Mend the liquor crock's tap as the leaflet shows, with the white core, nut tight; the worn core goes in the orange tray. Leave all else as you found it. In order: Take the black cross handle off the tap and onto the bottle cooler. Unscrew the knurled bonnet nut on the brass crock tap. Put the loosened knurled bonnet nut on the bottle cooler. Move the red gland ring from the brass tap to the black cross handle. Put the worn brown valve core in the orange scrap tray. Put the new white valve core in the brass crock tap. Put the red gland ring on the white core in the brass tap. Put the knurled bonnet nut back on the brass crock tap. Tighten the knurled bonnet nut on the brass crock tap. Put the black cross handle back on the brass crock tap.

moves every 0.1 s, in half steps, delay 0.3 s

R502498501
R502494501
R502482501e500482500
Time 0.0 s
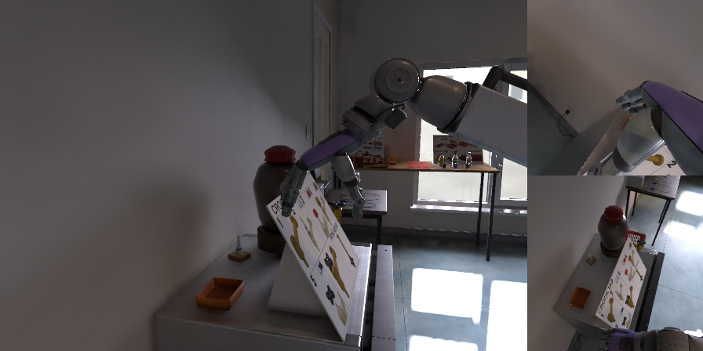C510 R521542401500600500400500509093t515490622i521603619m504605623r487605619l472601598e572502399

R502466501e500468500
R502450501e500452500
R503442502e500446500
R503442502e500446500
R503450502e500452500
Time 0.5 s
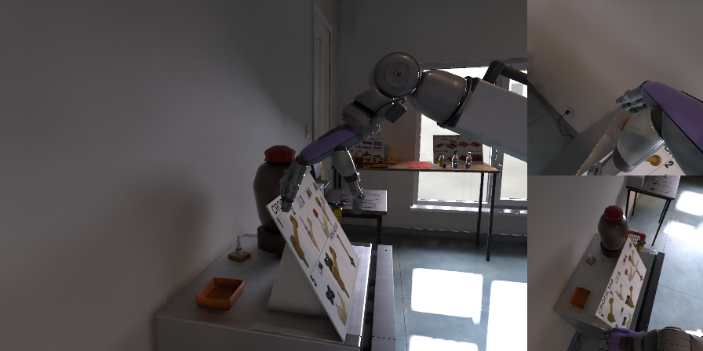C510 R521538401500600500400500509093t515490622i521603619m504605623r487605619l472601598e572497399

R502452501e498454499
R502450501e498452499
R502448501e500450500
R502456501e500456500
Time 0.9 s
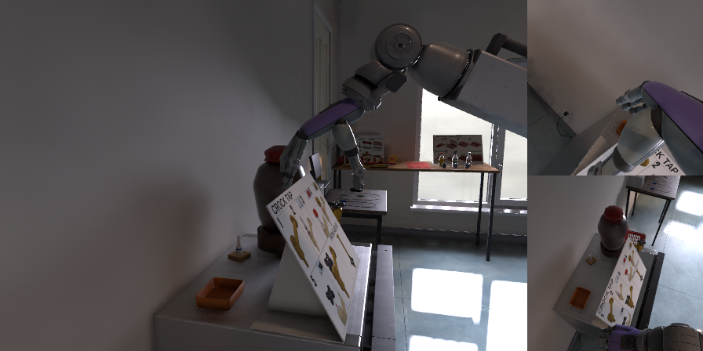C510 R521528401500600500400500509093t515490622i521603619m504605623r487605619l472601598e572486399

R502458501e500458500
R502464501e500464500
R503472500
hold
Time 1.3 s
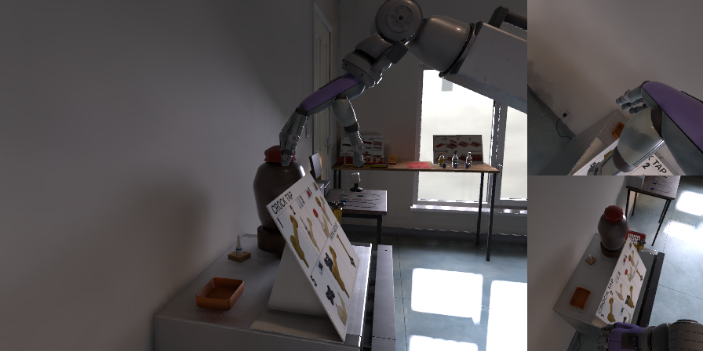C510 R521519401500600500400500509093t515490622i521603619m504605623r487605619l472601598e572478399

hold
hold
hold
R503498502 B501500500
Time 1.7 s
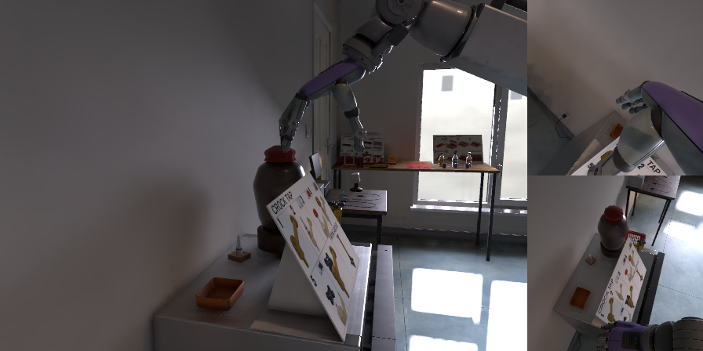C510 R521515401500600500400500509093t515490622i521603619m504605623r487605619l472601598e572475399

B506496500
B516489500
B528480500
B538473500
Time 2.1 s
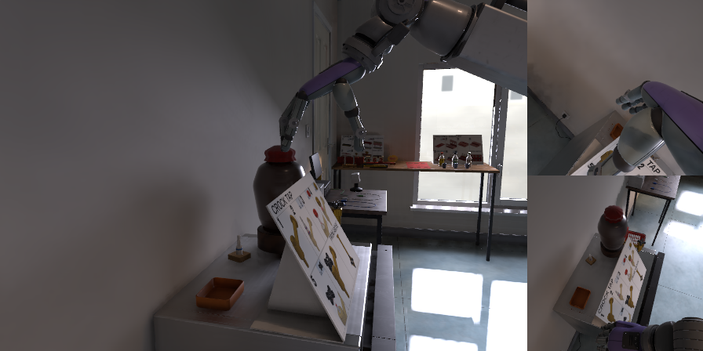C510 R521514401500600500400500509093t515490622i521603619m504605623r487605619l472601598e572475400

B545468500
B550465500
B552463500
B551464500
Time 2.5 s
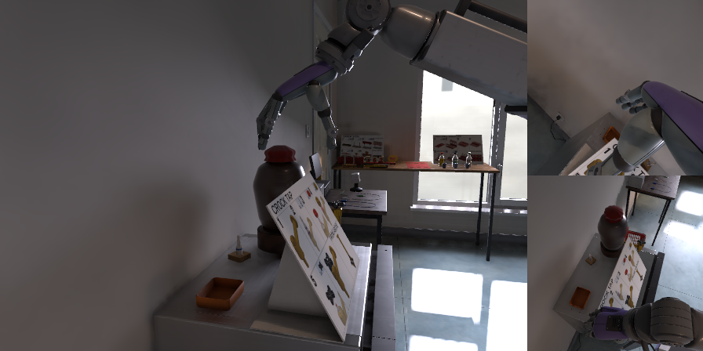C510 R508515413500600500400500509093t515490622i521603619m504605623r487605619l472601598e558475412

B547467500
B540472500
B530479500
B519487500
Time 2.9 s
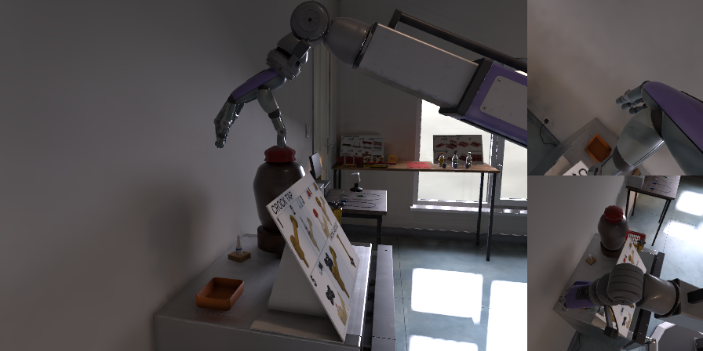C510 R487515430500600500400500509093t515490622i521603619m504605623r487605619l472601598e539475428

hold
hold
hold
hold
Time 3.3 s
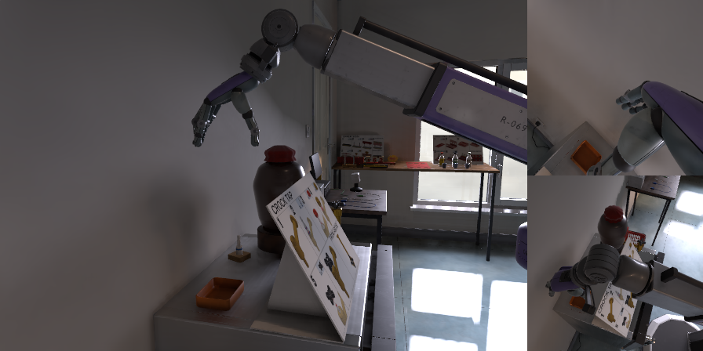C510 R479515437500600500400500509093t515490622i521603619m504605623r487605619l472601598e531474435

R498500503
hold
hold
hold
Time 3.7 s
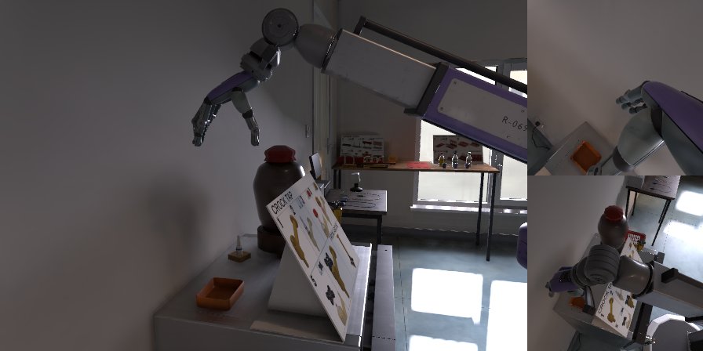C510 R480515436500600500400500509093t515490622i521603619m504605623r487605619l472601598e531475435

hold
Ri501500500r500490503l500497501
Ri502500500m501500500r500466500l501481506
Ri502500500m502500500r502439482l505454501
Rm502500500r504441460l509440479
Rr505467465l509454468
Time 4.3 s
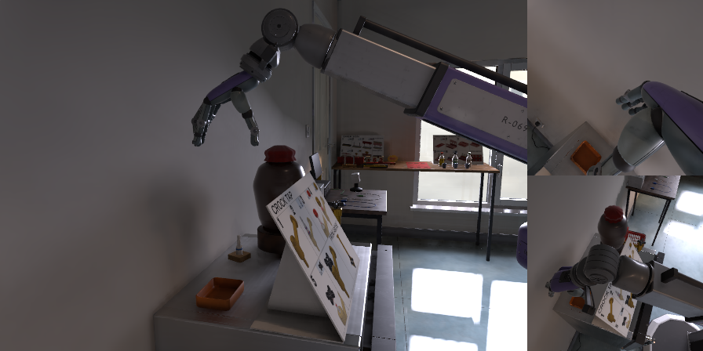C510 R480515436500600500400500509093t515490622i522603619m504605623r487591623l472595601e531475435

Rr503489480l506479476
Rr500498492
Rt500501500m500499500r500498493l501499494
R513506519500504500500t500504500i500497501m500496500l501499495
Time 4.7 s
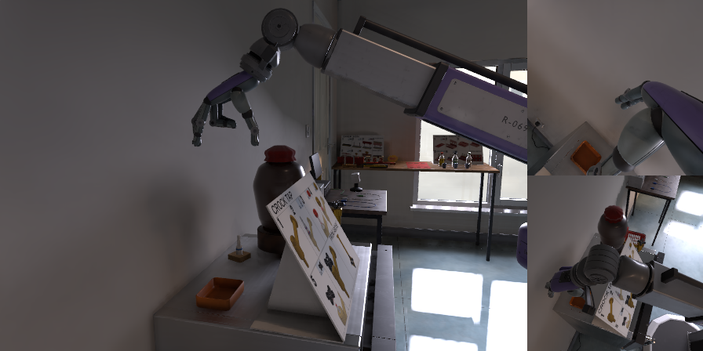C510 R480515436500600500400500509093t515490622i523603619m506605623r491534585l481534577e531475435

R529514542500510500500t500506500i500495502m500495500
R548524571499518502500t500508500i500493502m500492500r500499499
R561528590500522503500t500509500i500492502m500491500
R569530600500524503500t500510500i500491502m500489500
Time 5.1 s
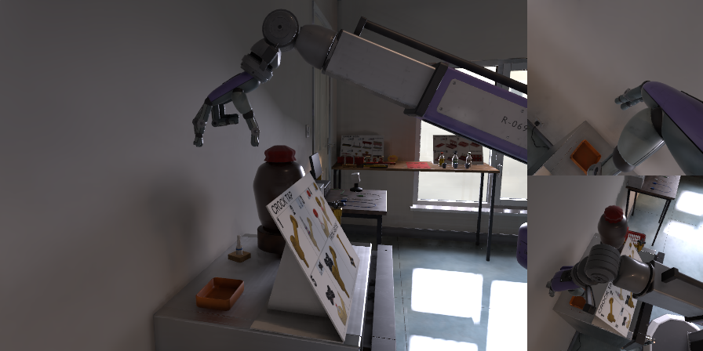C510 R482516439500600500401500512092t515494622i523601620m506602623r491532579l482532571e533476437

R569528603502526501500t500511500i500492502m500489500
R569526603502526501500t500510500i500492501m500489500
R569526603502526501500t500508500i500491500m500489500
R569526603502526501500t500506500i500490500m500495500
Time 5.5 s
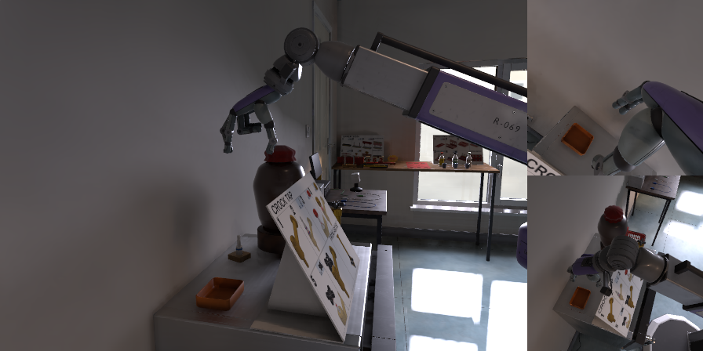C510 R493522457498600500404498527069t515506622i523590623m506589623r491531578l482532571e545482447

R569526603502526501500t500505500i500496500m500495500
R569526603502526501500t500505500i500496500
R570526601502526501500t500499500m500496500r500500499
R570526601502526501500t500495500i501500500m500499500
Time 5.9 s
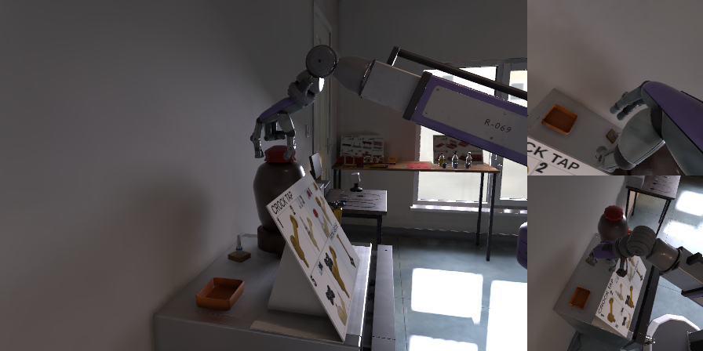C510 R506527476497600501410497542050t515515622i523580623m506579623r491531578l482532571e556487459

R569526603503526500500t500499500i500499500
R569526603503526500500
R569524603503526500500t500511498i499494500m500495499r500499498l501500499
R569524603503528502500t500502500i500499500m500501500r499500500l501500500
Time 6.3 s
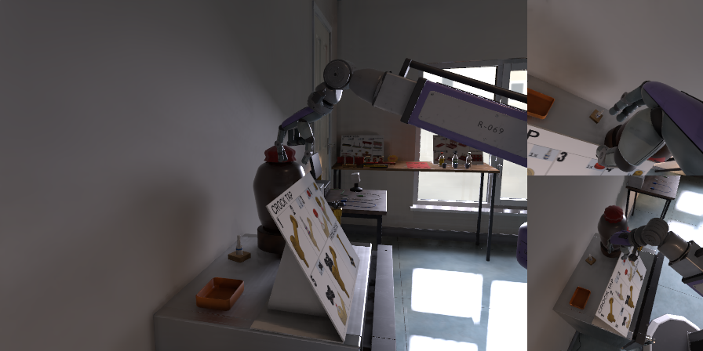C510 R519532495496600502418496557049t515514622i524578623m506576623r491531578l482532570e567492470

R568526602503528502500t499500500r499500500
R567534599503528500500r500500501
R565542598501526498500t500499500m500501500
R562554593500526497500
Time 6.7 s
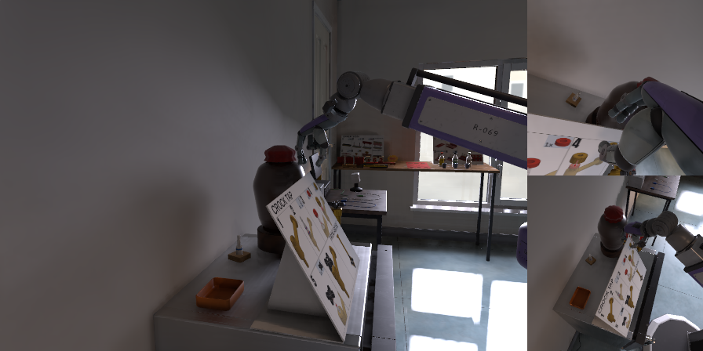C510 R533537515495600503429495570043t515519622i523576623m506576623r491531578l482532570e576497481

R558566588498524496500r500500499
R553578581496522495500
R547586575496520495500
R539582559498516496500
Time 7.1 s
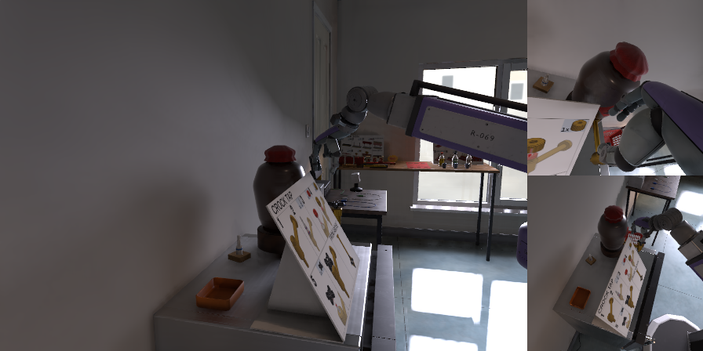C510 R545547532497600503442496581044t515518622i523577623m506577623r491531579l482532570e582504493

R527574541497512498500
R514550522498508499500
hold
R502504501
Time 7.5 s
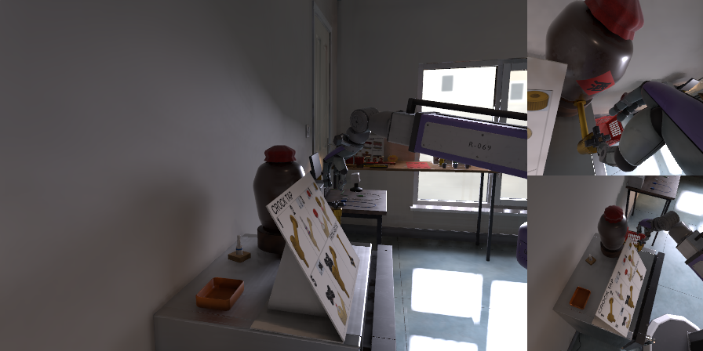C510 R552562544499600500451500587044t515518622i523577623m506577623r491531578l482532570e585516502

hold
hold
R501520498501500498500
R500538497
R500542497
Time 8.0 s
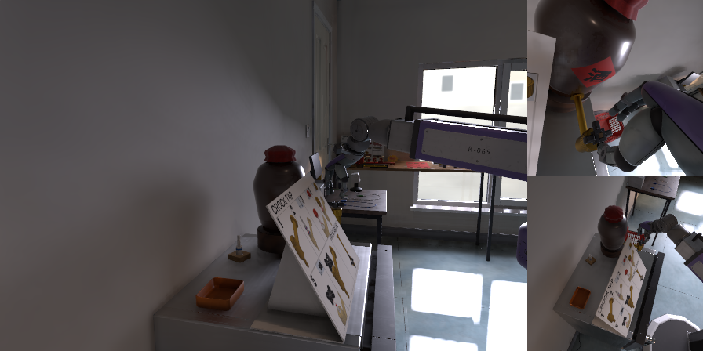C510 R553565545500600500452500588044t515518622i523577623m506577623r491531578l482532570e586518503

R500530500t500502500i500498500m500498500
R500516500t500505500i500495500m500495500
Rt500508500i500492500m500492500
R501502498t500510500i500490500m500490500
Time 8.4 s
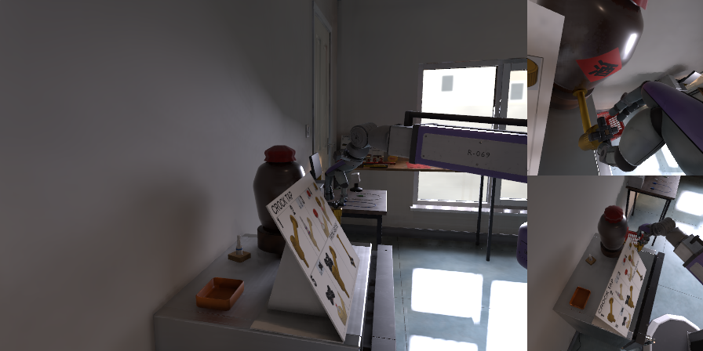C510 R553572545500600500452500588044t515518622i523577623m506577623r491531578l482532570e585523503

Rt500510500i500494500m500495500
Rt500502499i500498499m500499499
Rt501511496i499494498m500495497r500499497l501500498
Rt502519493i499490498m500490496r500499496l501499496
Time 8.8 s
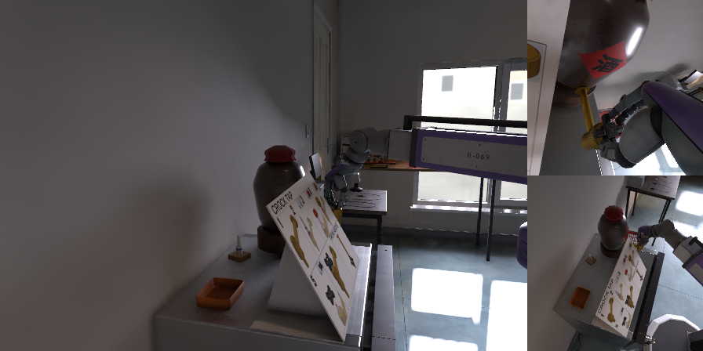C510 R553573545500600500452500588030t515524622i524568623m506569623r491531578l482532570e585524503

R500490500t502522492i499489498m500489496r500499496l502499496
R500474500i499489498m499488497r500499496l502499496
R503456500m499488496r500499496l502500496
R504446501r500499496l501499496
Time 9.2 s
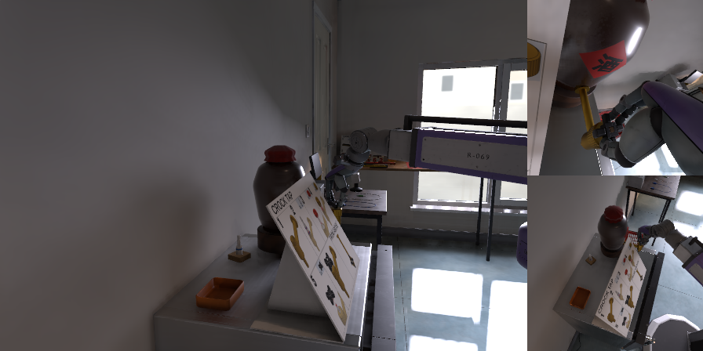C510 R553573545500600500452500588027t515526621i523567623m507569622r491530576l482531567e585524503

R522460511r500499496l501499496
R546498525r500499496l500500497
R563540532r500499496l500500498
R564572531r500499496l500500498
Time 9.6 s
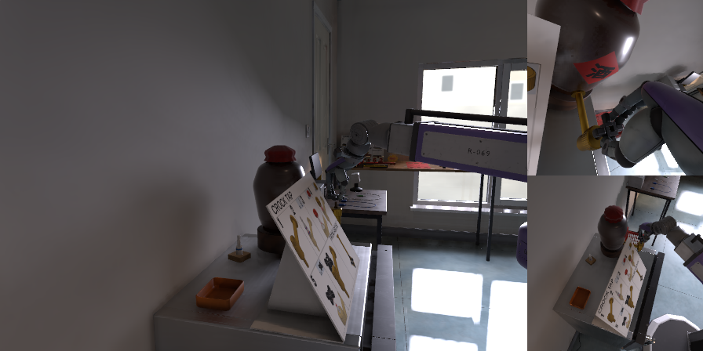C510 R554565545500600500452500588026t515527621i523566623m507569623r492529572l484530562e586517503

R549594520r500500496l500501498
R532606510
R517614500
R511614495r500500497
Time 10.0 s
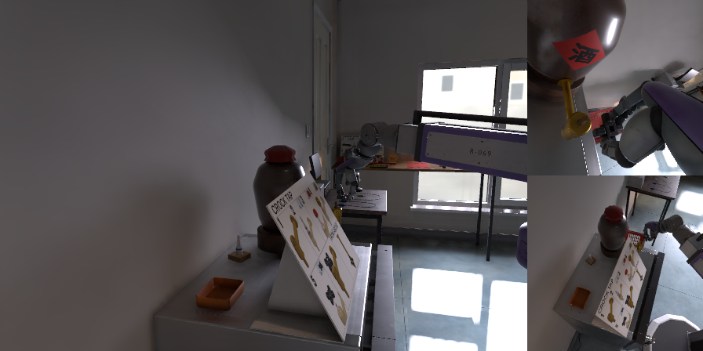C510 R564574551500600500452500588026t515527621i523566623m507568623r492528567l483530558e596527508

R507604493
R506584495
R503556495
R501528498
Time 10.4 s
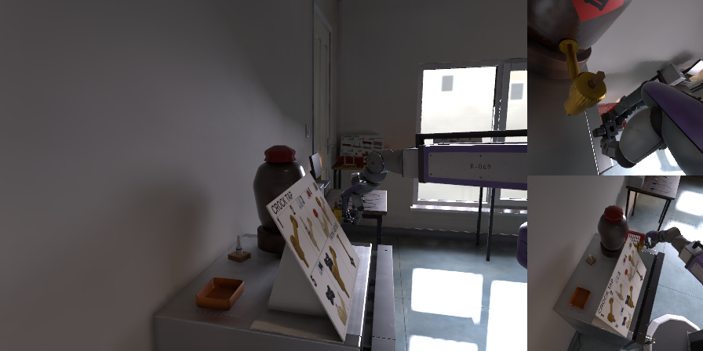C510 R568595551500600500452500588026t515527621i523566623m507568623r492528565l483531557e598544507

hold
hold
R501498498
hold
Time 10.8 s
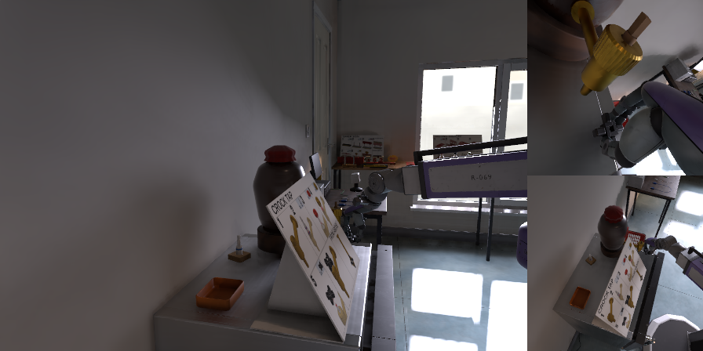C510 R568605551500600500452500588026t515527621i523566623m507568623r492528565l483531557e598550507

hold
R500508500
R498518499
R498522499
R500516500t501515495i500492498m499491497
R501508498500498500500t500505499i500497500m499497499r500500499
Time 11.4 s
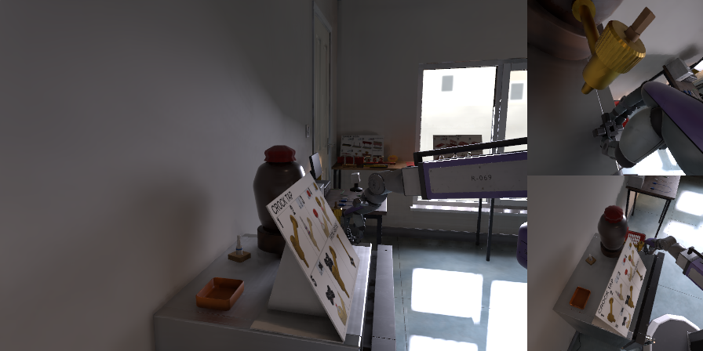C510 R568607551500600500452500588026t515527621i523566623m507568623r492528565l483531557e598551507

Rt500499500i500501500m500501500r500500499
R501500498500498500500r499500500
Ri500501500m500501500r499500500
Rt500500499i500501500m500501500r500500499
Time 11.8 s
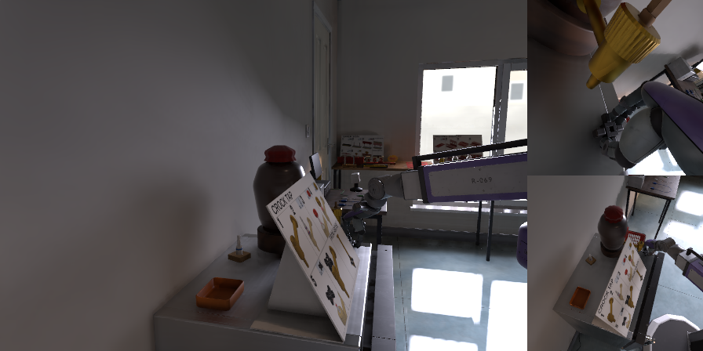C510 R568609551500600500452500588028t515525622i523567623m507569623r492528565l483531557e598553507

Rt500498500i500503500m500503500r500500499
Rt500493500i500509500m500507500r500500503l500499504
Rt500492501i501509500m499509500r500501506l499500505
Rt500496501i501506500m499508500l500499507
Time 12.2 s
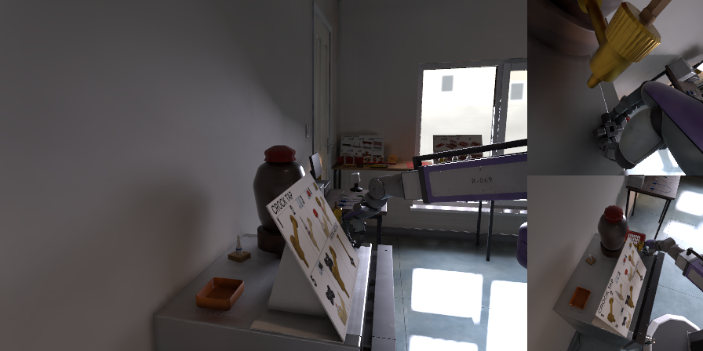C510 R568609551500600500451500587031t515524621i523569623m507571623r492528565l483531557e598553507

Ri501501500m499502500l500501508
R500490500m500498500r499502505l500502505
R500472500m500497500r499502505l500502505
R493442495500504500500i500501500r500501503l500501502
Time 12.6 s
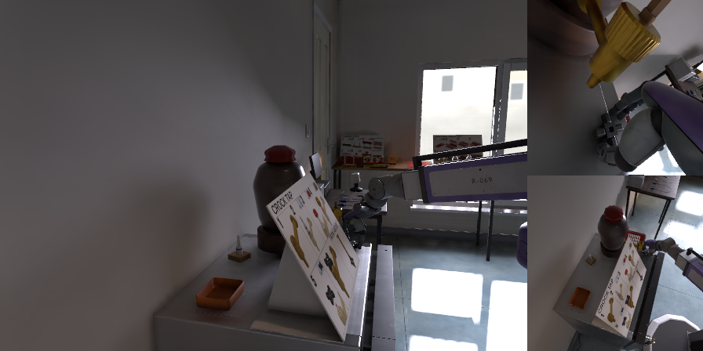C510 R568609551500600500451500587046t515518622i524577623m506580623r492529571l482530564e598553507

R483412493500512500500i500501500r500501503l500501502
R475392487499520502500t500499500m500501500l500500502
R472380485499528502500l500500503
R468378482498530499500i500501500
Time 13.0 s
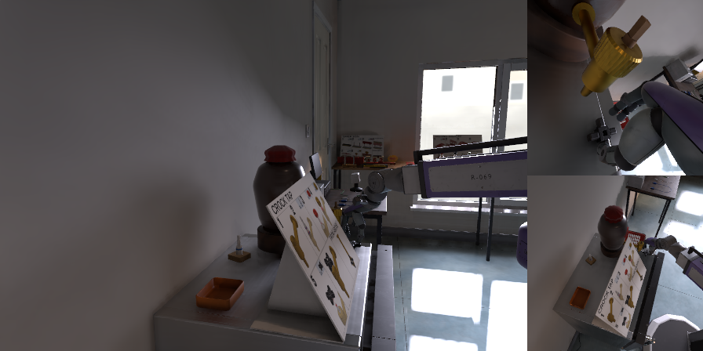C510 R567600550500600500454500589045t515518622i524577623m506577623r491531577l482532568e597546506

R462378481498530499500
R455396480500528500500
R448424483502524501500
R456474489503516500500
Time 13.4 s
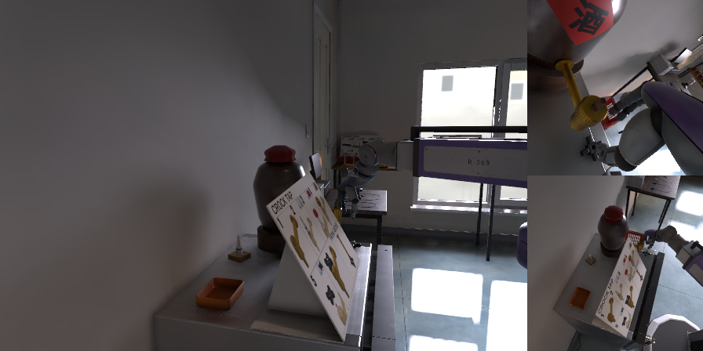C510 R561577547500600499471501596046t515517622i524578623m506578623r491532578l482532570e588527502

R475528494
R492560497
R498560499
R500540500t500504500i500496500m500497500
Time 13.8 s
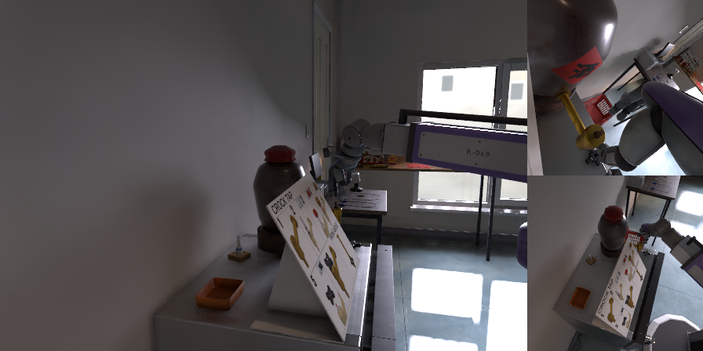C510 R553570545500600501483500598047t515517622i524578623m506578623r491532578l482532570e579522500

R500522500t500507500i500493500m500493500
Rt500510500i500490500m500490500
Rt500499500i500490500m500489500
Rm500495500
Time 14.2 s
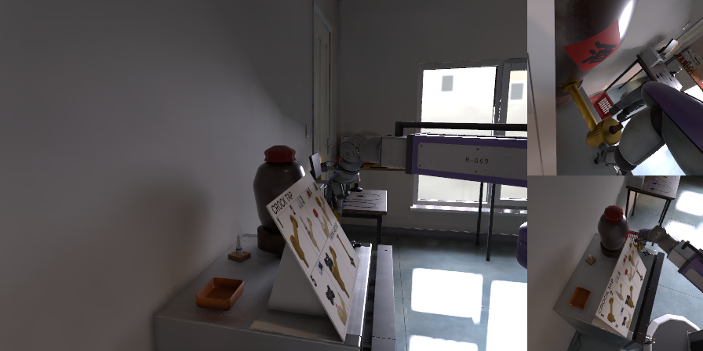C510 R553579545500600500482500598041t515519622i524575623m506575623r491532578l482532570e579529499

R502500501t500503499m500500499
Rt501513497i499497499m500498499r500499498l501500499
Rt501520495i499493498m500493497r500499496l502499496
Rt501517496i499493498m500494498
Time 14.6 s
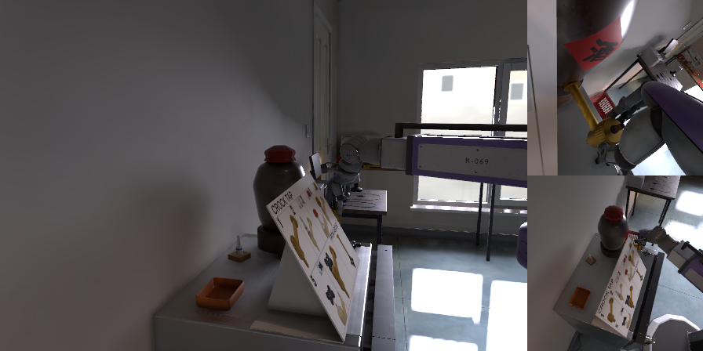C510 R553579545500600500482500598034t515518623i524567623m506568623r491532578l482532570e579529500

R500500500500476500500t501518496i499492499m499493498r500499496l502499496
R500498500498434499500t501516496m499494498r500499496l502499496
R500498500498398499500t501517496i499492498r500499496l501499496
R500498500499380502500t500518495i498491497m500493497r500499496l501499496
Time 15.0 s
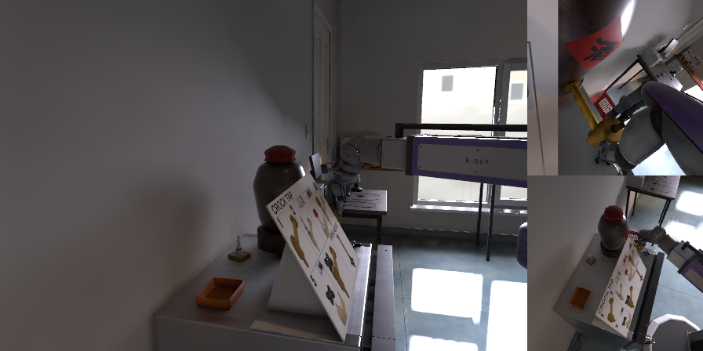C510 R553579545500600500478500598031t515521622i524567623m506567622r491531575l483531566e580529500

R500498500500376503500t500520494i498489497m500491497r500499496
R500498500500376503500t500521494r500499496l500500498
R500498500499376502500t500520494r500499496l500501498
R500498500499376502500r500499496
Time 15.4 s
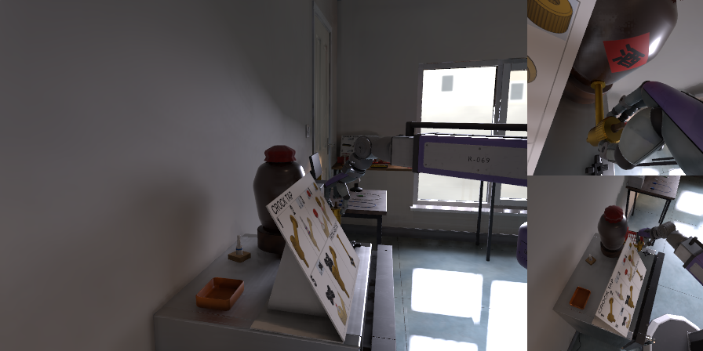C510 R553579545501600500420501560031t516522622i524568623m506567622r492529571l484530561e591529510

R500498500497376500500r500500496l500501499
R500498500497376500500
R500498500497376500500r500500497l500501499
R500498500497376500500
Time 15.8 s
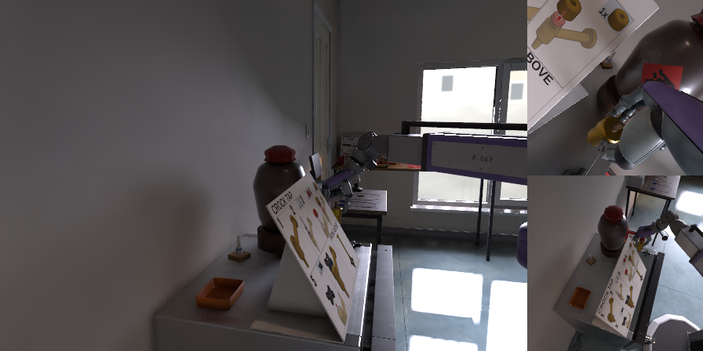C510 R553579544501600501401501485031t516522622i524568623m506567622r492528567l483530558e592529530

R500498500498402499500t499510498i499494499m500495499r500500499
R500498500498444499500t500499500i500499500m500499500r500500501l500499501
Ri500501500m500501500
Rt500499500
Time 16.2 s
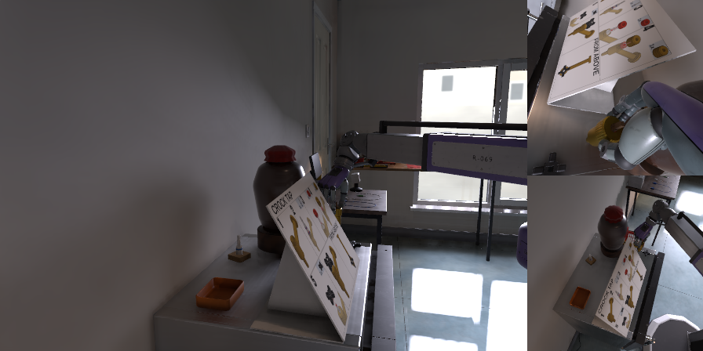C510 R553579544499600501439500421031t516522622i524569623m506568623r492528565l483531557e580529546

R500500500498524499500t500499500m500501500
R500500500500568500500i500500499m500501500
R500498500500606500500t500495500i500504500m500505500r500500501l500500501
R503496500500624500500t499496500i500507500m500506500r500500503l500501506
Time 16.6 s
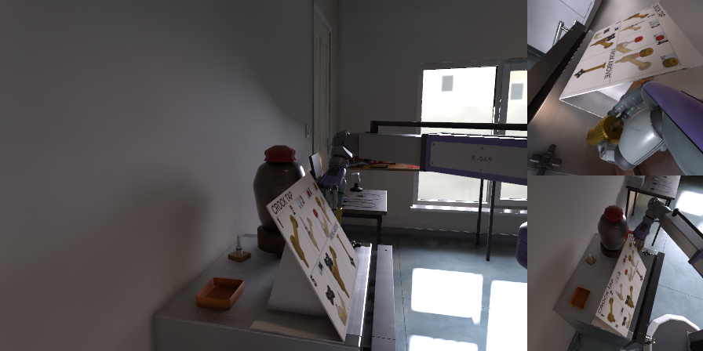C510 R553579544500600500443500418035t516521622i524571623m506570623r492528566l483530558e578529547

R503496500502626501500t499498500m500505500r500500505l500500505
R503498500502628501500t499501500i500502500r499502508l500501509
R501498498502628501500r499502505l500501505
R501498498502628501500r499502505l500502504
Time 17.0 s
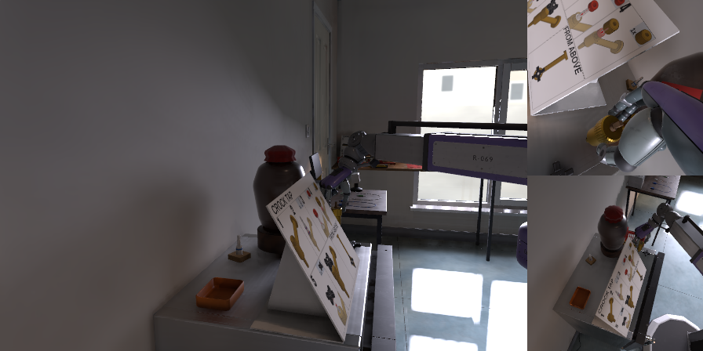C510 R553579545501600499403501477044t516517622i524577623m506575623r492528570l482531562e591529533

R501498498504628501500t500501500l500501502
R501498498504626501500r500501502l500501504
R501496498504626501500
R501496498503626500500
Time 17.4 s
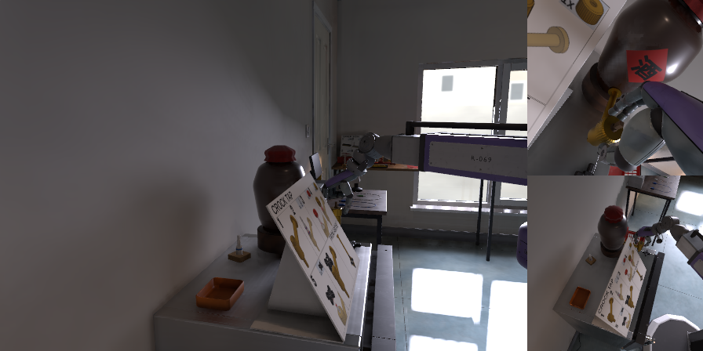C510 R553579545501600498418502557043t515518622i524577623m506576623r491531577l482532567e592529512

R500496500504602498500t500503500i500496500m500496500
R499496502504558498500t500507500i500493500m500493500
Rt500510500i500490500m500490500
R500498500501504498500t500499500m500495500
